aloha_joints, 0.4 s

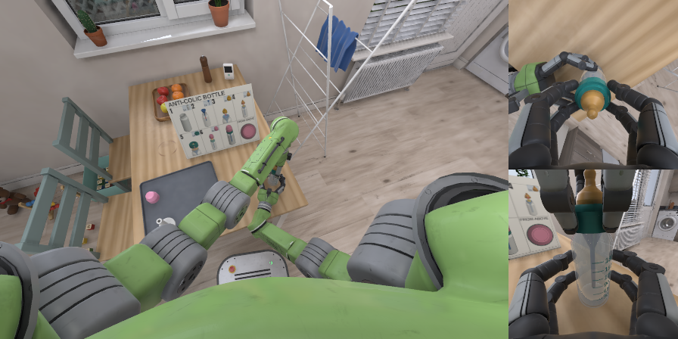R joints -39 -21 38 32 -81 -81 -114, 488 -162 813, 90 -43 -6, -44 -90 0, 48, tips 19 -32 146, 18 31 145, -18 31 145, -18 -32 146. L joints -42 29 25 40 39 -116 -129, 491 -165 884, 0 1 -100, 87 -50 -1, 41, tips 20 27 146, 18 -30 147, -18 -27 146, -18 27 146. Torso joints 776. Base. Camera 98 -11 1606, 48 -7 -87, -14 -99 0
[-0.725, 0.512, 0.443, 0.696, 0.677, -2.033, -2.257, 0.33, 0.020, 0.027, 0.146, 0.018, -0.030, 0.147, -0.018, -0.027, 0.146, -0.018, 0.027, 0.146, -0.678, -0.366, 0.665, 0.561, -1.418, -1.420, -1.992, 0.38, 0.019, -0.032, 0.146, 0.018, 0.031, 0.145, -0.018, 0.031, 0.145, -0.018, -0.032, 0.146, 0.776, 0.000, 0.000, 0.000]

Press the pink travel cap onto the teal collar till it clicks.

[-0.724, 0.471, 0.584, 0.709, 0.777, -2.206, -2.162, 0.46, 0.019, 0.036, 0.146, 0.018, -0.037, 0.147, -0.018, -0.037, 0.147, -0.018, 0.036, 0.146, -0.676, -0.370, 0.666, 0.563, -1.427, -1.413, -1.990, 0.26, 0.018, 0.000, 0.134, 0.019, -0.013, 0.126, -0.017, -0.013, 0.126, -0.018, 0.013, 0.125, 0.776, 0.000, 0.000, 0.000]
